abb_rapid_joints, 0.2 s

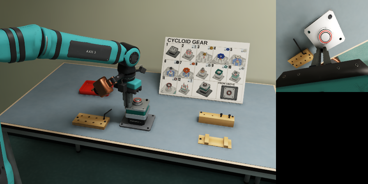R joints 38 0 111 0 68 168, 512 -354 109, 0 0 -100, -44 -90 0, 9. Camera -499 -557 749, 86 14 -49, 15 -99 -1
MoveAbsJ [38.2,-0.1,111.5,0.0,68.5,168.0], vmax, fine, tool0;
g_MoveTo 8.8;

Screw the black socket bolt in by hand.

MoveAbsJ [38.2,-0.1,111.4,0.0,68.6,168.0], vmax, fine, tool0;
g_MoveTo 22.8;
